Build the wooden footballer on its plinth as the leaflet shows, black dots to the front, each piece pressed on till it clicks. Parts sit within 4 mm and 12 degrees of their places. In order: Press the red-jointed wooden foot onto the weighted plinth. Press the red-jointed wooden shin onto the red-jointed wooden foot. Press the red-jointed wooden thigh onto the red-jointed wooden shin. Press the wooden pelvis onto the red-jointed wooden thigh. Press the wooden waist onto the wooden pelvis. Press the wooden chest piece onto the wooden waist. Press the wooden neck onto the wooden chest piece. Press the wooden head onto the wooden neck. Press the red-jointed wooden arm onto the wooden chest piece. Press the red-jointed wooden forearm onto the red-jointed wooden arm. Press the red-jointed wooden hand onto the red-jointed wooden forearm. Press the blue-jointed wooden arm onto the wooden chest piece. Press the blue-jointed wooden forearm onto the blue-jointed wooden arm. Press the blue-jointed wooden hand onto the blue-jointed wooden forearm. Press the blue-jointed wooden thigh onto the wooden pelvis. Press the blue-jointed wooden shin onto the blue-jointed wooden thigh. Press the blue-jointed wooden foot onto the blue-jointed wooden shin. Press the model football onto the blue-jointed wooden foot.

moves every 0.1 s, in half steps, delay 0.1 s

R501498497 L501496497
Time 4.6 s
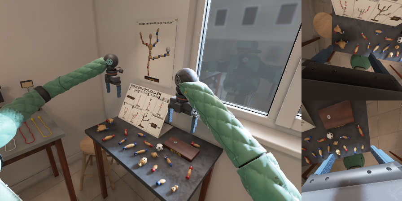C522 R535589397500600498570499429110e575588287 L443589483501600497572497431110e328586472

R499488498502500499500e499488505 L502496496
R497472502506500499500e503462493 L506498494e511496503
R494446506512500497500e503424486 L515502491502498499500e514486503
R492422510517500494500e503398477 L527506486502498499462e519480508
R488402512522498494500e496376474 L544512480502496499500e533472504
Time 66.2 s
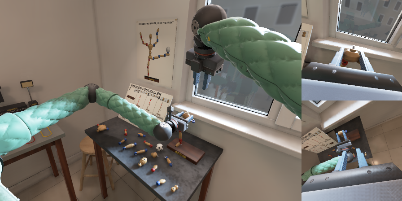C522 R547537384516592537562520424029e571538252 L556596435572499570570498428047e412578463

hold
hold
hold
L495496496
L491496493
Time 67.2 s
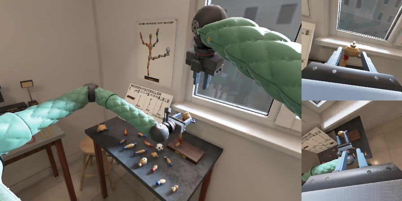C522 R547536384516592537562520424029e571537251 L551597431573502569569500427059e410576464

L485522479496516528500e480486505
L484520481495520531500e473480509
L481526481493520532500e473482509
L480528482493520532500e475474505
L478534483495520534500
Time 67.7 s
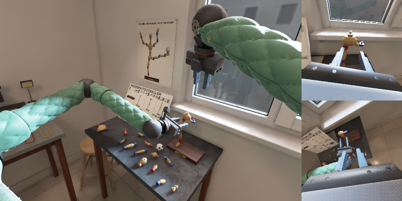C522 R546536385516592537562520425029e571537251 L548603424579524557555513418045e404570466

L477530486495520534500
L475530485493520535500
L473530486493520535500
L473532486493520535500
L471534487495520534500e487470498
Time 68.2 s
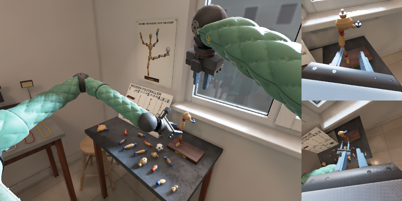C522 R547536384516592537562520424029e571538251 L542613420576551540533523408045e396562467

L469532491495520534500e489470497
L469530491493520532500e491472496
L468528489493520535500e495476496
L466528490495520534500e500480496
L464524491495520534500
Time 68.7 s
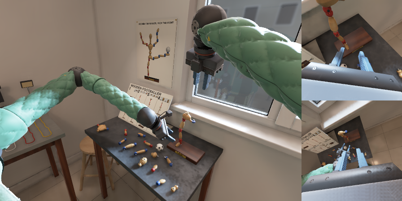C522 R547537384516592537562520424029e571538251 L534623417562575524507525403045e392553466

L464526494495520534500
L464526494495520534500
L462526495495520534500
L462526495493520535500
L462526495495518534500
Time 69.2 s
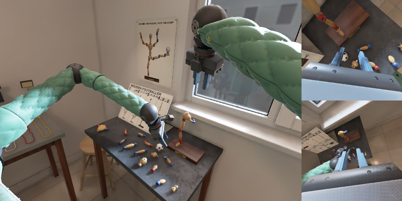C522 R547537384516592537562520424029e571538251 L525631415539591510482519404045e392549465

L459526494495520534500
L462524495495520534500
L465520496495518531500
L472518496495516526500e531510493
L476514496496514524500
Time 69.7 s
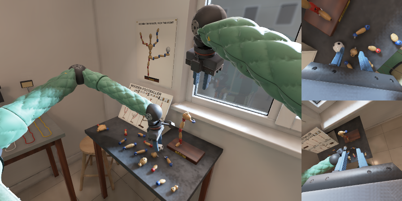C522 R547536384516592537562520424029e571538251 L515638414511599501461505408045e395550465

L483510499499510517500
L488510500499506510500
L490508499499502505500
L493506500
hold
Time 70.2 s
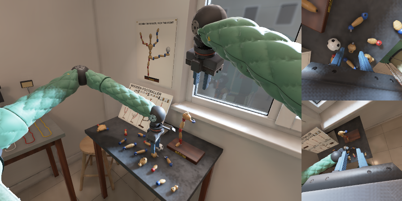C522 R547536384516592537562520424029e571538251 L511642413497600498453497412045e399551464

hold
hold
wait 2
L497512499
L497528499
L497542499
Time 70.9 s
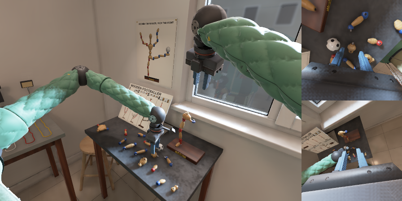C522 R547536384516592537562520424029e571538251 L511644413497600498453497412045e399552464

L499546498e517530501
L499536498e514522501
L500518500
hold
L497502499
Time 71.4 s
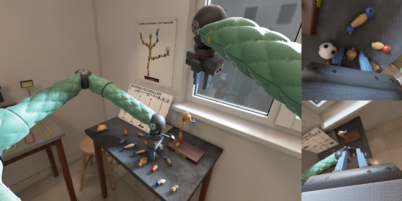C522 R547536384516592537562520424029e571538251 L511654413497600498453497412045e402556464

L497498499499500498460
L497498499499502498460
L498496501500500500460
L498496501500500500460
L497498499
